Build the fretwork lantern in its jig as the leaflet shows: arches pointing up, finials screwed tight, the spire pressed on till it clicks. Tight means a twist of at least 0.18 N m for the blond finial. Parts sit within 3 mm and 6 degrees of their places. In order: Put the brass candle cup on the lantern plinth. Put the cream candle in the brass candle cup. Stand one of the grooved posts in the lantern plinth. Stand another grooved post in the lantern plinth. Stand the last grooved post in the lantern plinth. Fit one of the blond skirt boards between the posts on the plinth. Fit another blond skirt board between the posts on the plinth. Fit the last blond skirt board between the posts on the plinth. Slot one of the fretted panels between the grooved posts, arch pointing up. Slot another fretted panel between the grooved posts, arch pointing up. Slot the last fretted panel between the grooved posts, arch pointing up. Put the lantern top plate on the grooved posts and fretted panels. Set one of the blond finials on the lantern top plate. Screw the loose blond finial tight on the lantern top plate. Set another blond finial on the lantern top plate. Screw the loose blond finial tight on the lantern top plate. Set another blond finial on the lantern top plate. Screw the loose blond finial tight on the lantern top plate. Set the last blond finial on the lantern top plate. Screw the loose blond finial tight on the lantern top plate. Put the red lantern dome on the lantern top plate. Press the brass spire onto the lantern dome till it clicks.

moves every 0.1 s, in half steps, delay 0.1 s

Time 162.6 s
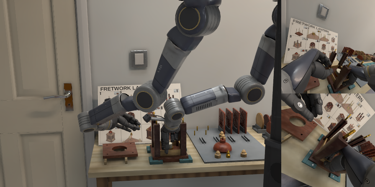C512 R528631589499600501495499600001t515538624i524554626m506554625r490543556l478542551e607565570 L498605592586549513502522402011t515466624i521440626m504440625r488440622l472438609e512558524

Rt500498500i499502500m500502500
Rt500497500i500503500m500503500
Rt500497500i500503500m500504500
Ri500504500r500500501l500500501
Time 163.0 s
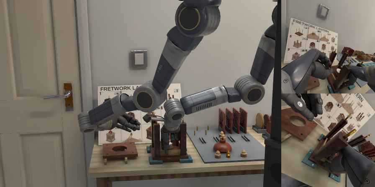C512 R528632589499600501495499600007t515535624i524557626m506557625r490543556l478542551e607565570 L498605592586549513502522402011t515466624i521440626m504440625r488440622l472438609e512558524

Rt500499500i500504500r500498503l500498504
Rr500497503l500499503
Rt500501500i500501500m500501500r500498503l500500502
R503496500l501500502
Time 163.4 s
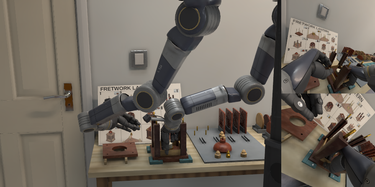C512 R528632589499600501495499600012t515533624i524561626m506559625r490541559l478541554e607565570 L498605592586549513502522402011t515466624i521440626m504440625r488440622l472438609e512558524

R503478500l501500501
R503454500r500500502l501500501
R504426498l500500502
R504406498t500499500r500500502
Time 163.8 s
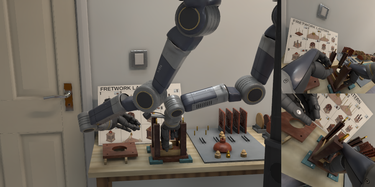C512 R528625589499600501495499600011t515534624i524561626m506560625r490540561l478541555e609565570 L498605592586549513502522402011t515466624i521440626m504440625r488440622l472438609e512558524

R503396500r500500502
R499396502r500500502l500500501
R500414503500498500500r500500502l500500501
R507440504500496500500r500500502
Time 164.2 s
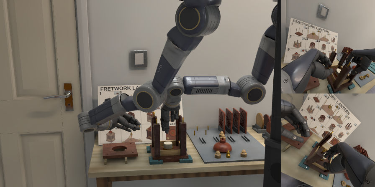C512 R528603589499600501494499600012t515533624i524561626m506560625r490540564l478541557e608564572 L498605592586549513502522402011t515466624i521440626m504440625r488440622l472438609e512558524

R525464513500488500500r500500502
R543480526501478498500l501499501
R557494538501468498500
R565500544500464500500
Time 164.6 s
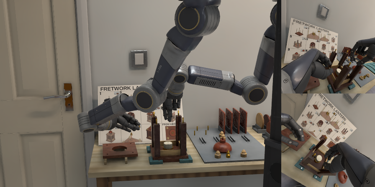C512 R534596593499600501482499598012t515533624i524561626m506560625r490540566l478540558e618568571 L498605592586549513502522402011t515466624i521440626m504440625r488440622l472438609e512558524

R568502544500464500500l500499501
R566504543500464500500
R565504544500464500500
R568504547500464500500
